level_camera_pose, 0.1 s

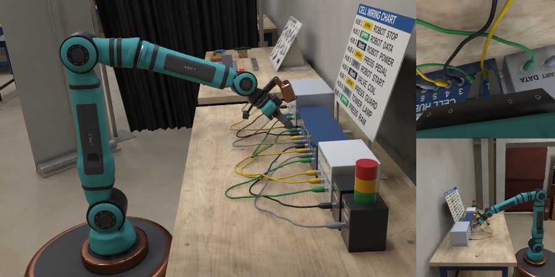R 244 547 1456, 69 73 -2, 3 0 100, 13. Base. Camera 608, -3 37 93, 100 8 0
R561637614569573498503500600013 B500500500

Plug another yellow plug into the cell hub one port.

R563637614569572498503500600000
